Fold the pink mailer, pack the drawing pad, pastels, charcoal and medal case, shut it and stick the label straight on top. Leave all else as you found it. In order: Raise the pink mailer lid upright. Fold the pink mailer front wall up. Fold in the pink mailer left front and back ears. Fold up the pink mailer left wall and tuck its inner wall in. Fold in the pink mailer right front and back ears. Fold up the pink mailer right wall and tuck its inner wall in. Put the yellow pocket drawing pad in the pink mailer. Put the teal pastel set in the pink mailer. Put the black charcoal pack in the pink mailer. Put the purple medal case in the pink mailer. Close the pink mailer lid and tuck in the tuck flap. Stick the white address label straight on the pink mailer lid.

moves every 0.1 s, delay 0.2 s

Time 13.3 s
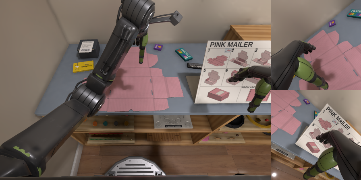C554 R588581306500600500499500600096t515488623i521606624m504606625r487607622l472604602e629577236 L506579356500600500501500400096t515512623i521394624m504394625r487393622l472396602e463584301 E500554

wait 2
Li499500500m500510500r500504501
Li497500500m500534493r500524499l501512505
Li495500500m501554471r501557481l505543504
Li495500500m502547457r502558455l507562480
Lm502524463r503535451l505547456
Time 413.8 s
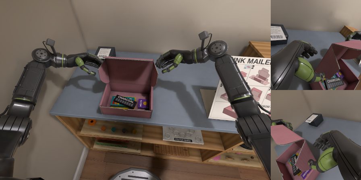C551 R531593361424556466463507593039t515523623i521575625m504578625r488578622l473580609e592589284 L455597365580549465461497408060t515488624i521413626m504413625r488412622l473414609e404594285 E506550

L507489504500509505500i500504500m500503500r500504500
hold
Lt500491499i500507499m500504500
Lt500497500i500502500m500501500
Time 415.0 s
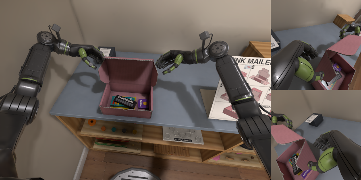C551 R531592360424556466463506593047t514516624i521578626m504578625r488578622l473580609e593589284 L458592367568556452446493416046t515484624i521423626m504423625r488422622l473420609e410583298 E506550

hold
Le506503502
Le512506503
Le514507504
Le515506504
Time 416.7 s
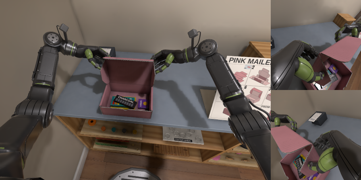C551 R521592359425555463462509592048t514516624i521578626m504578625r488578622l473580609e588589287 L466592364568555451448490415047t515484624i521423626m504423625r488422622l473420609e419590298 E506550

R499502482513500506500 L499502482511501491500
R500504483512499508500t502500500 L498504483510501490500
R500504484511499509500 L498505483510501490500
R499506484510498509500 L499506484508502489500t499500500i501500500
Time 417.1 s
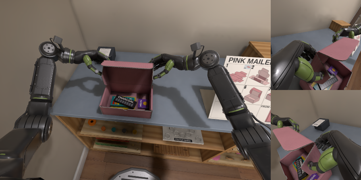C551 R520593353422556474462489592047t515516624i521578626m504578625r488578622l473580609e591597279 L466593357573556461447510416047t515484624i521422626m504423625r488422622l473420609e417600289 E506550

R499508485509497510500 L500507485507503489500
R499508486508496510500 L500508486506504489500
R499508486508496509500t500500501 L500509486506504490500t500499500
R498509487509498505500 L499509486508502493500
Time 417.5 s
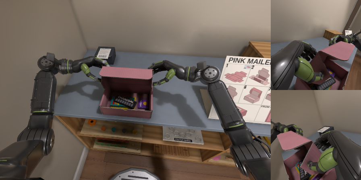C550 R519596347415548479462470587047t516516624i521578626m504578625r488578622l473580609e591606269 L466596351580548465448529420047t515484624i521422626m504423625r488422622l473420609e418608281 E506550

R498509487510499502500 L499509487509501497500
R499508487510499501500t499501500 L500509488510501498500i499502499
R499509489510499500500i500499500 L500509489511501498500
R499510490511499500500i500498499 L500510489511501499500i499503499
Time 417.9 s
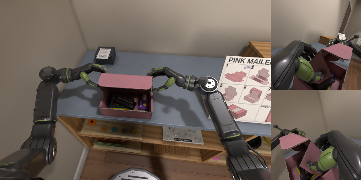C550 R518600341412545483461455581048t516516625i521579626m504578625r488578622l473580609e588612262 L465600346584545469449543426047t515484624i522421626m504422625r488422622l473420609e421613275 E506550

R499511490511500499500 L500510490511501499500i500503500
R499511490511500499500t499500499 L500511490511500499500
R499510491510500499500i500498500 L498508491509500499500
R500506494506500499500 L486495497498500500500t501500500
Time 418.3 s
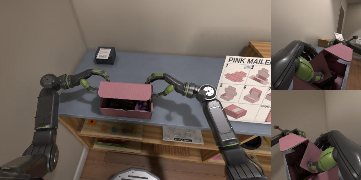C550 R518605338413548490461443572047t515516625i521578625m504578625r488578622l473580609e586616257 L465604342584548476449557435047t515484624i521422625m504422625r488422622l473420609e422616270 E506550

L476481503488500502500t501501500m500499500r500499500l500499500
L483476501490496507500i500499500
Rm500499500 L498479496496492512500t500501500i500497500l500499500
Ri500497500 L506480492498490514500l500499500
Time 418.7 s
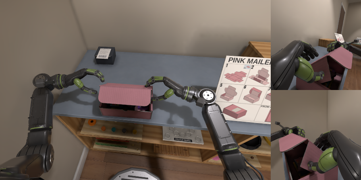C550 R518607336413549494460438568048t515516624i521579625m504579625r488578622l473580609e585618253 L458601341584548474449552432046t515484624i521424625m504422625r488421622l473420609e419615270 E506550

L507480492499490515500t500502500m500499500r500499500l500499500
Rt501500501 L507480493499490515500
L507480495499490514500i500499500m500499500r500498500l500499500
L507480494500490514500
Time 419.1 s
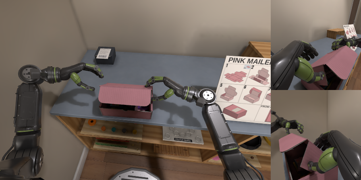C550 R518607336413549494460438568048t514516624i521579625m504579625r488578622l473580609e585618253 L460593339574565484450538423050t515486624i521421625m504421625r488421622l473418609e412613267 E506550

Rm500498500 L508482493500490514500
Ri500497501 L511487493499490513500e494490510
L515492493498491512500
Rt501500499i499497500 L518495493498491513500
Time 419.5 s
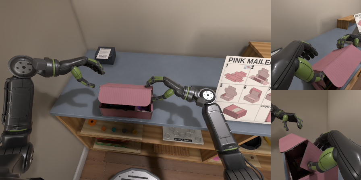C550 R518607336413549494460438568047t515516625i521578625m504578626r488578622l473580609e585618254 L463586337560580494455527415051t515486624i521420625m504420625r488419622l473418609e406608269 E506550

Rm500499499 L518495493498491513500
Ri499497499 L517495493498491512500
Rt500501500 L517495493499491513500
L518495492499491513500
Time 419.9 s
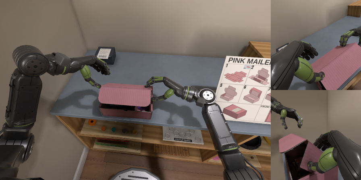C550 R518607336413549494460438568047t515515624i521578626m504577625r488578622l473580609e585618253 L469585335544590498464516408051t515486624i521420625m504420625r488419622l473418609e405604276 E506550

R500499499 L518495492498491513500e511480531
Ri500497500 L518495493498491513500e510474532
L516495494498492512500e512473530
L510497496499495507500e508483518
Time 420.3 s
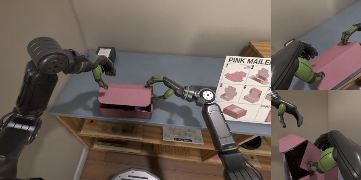C550 R518607336413549494460438568047t515516624i521577625m504577625r488578622l473580609e584618253 L476583332525597501475507403051t515486624i521420625m504420625r488419622l473418609e409596288 E506550

Rm500500501
hold
hold
hold
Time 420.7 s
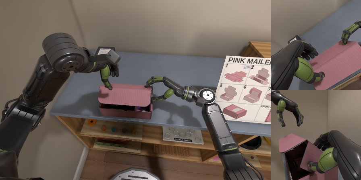C550 R518607336413549494460438568047t515516624i521577626m504577625r488578622l473580609e584618253 L479583331516599501481504402051t515486624i521420625m504420625r488419622l473418609e412589296 E506550

Ri500498499
Rm500500499 L507503498501498503500e504496505
L520511496502495507500e511489514
Rt500502501 L529517494502493509500e518483520
L531520494502492510500e525483521
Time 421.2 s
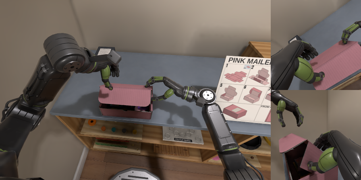C550 R518607336413549494460438568047t515516624i521577625m504578625r488578622l473580609e585618253 L481584331515599502482504402051t515486624i521420625m504420625r488419622l473418609e413588297 E506550

L524520496502494508500e519487515
Ri500498500 L511521498e502492505
R506496499499500501500t500500499 L501519499504500500500e488495498
R517491498495500501500 L498513499511500499500e486499495
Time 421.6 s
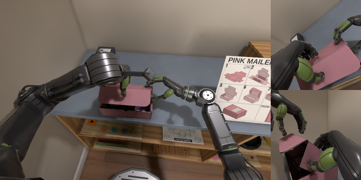C550 R518607336413549494460438568046t515517625i521578625m504578625r488578622l473580609e584618253 L492593329501600505492505400051t515486624i521420625m504420625r488419622l473418609e421581305 E506550

R525487498492500501500t500499499 L499507498511500499500e491502495
R529486499491500500500t500499500i500501501 L500504498505500499500
R524489501494500496500t500501500i500500501m500499500r500499500l500499500 L500505500505500499500t499501500
R515494503498501489500t500501500 L500510501510500499500
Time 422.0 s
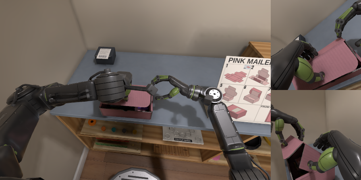C550 R524604336413548490461443572045t515517624i521576625m504578625r488578622l473580609e589616253 L493599329501599517492517402051t516486624i521420625m504420625r488419622l473418609e418580304 E506550

R509497503501501484500t500503500i500498500r500498500l500498500 L500514501512500499500
R507497503502501483500t500508499i500495499m500499500 L499514503509501499500
R507497504502501483500t500502500i500497499m500500501r500497500l500498500 L499514502508500499500
R508498504502501482500t500507499i500495499m500498500 L499515498511500499500
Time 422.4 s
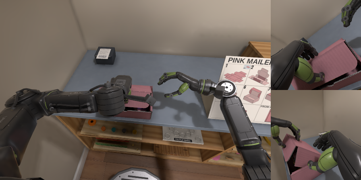C550 R533602337420559489454452575044t515518624i521576626m504577625r488577622l473579609e597610256 L493603330502596529493529405052t515488624i521420625m504420625r488419622l473418609e416583301 E506550

R508498504502502482500t500500501i500499500m500500501r500497500l500497500 L498515494513500499500t500498500
R507498504502502482500t500507499i500497500m500498500l500498500 L498515491514500499500e496512490
R507498504502501483500t500499500i500500501m500499500r500498500l500497500 L499512490t500502501i500495501m500496500r500496500l500497500e498508494
R507498504502501483500t500506499i500497500m500497499 L499506491495500500500m499495500
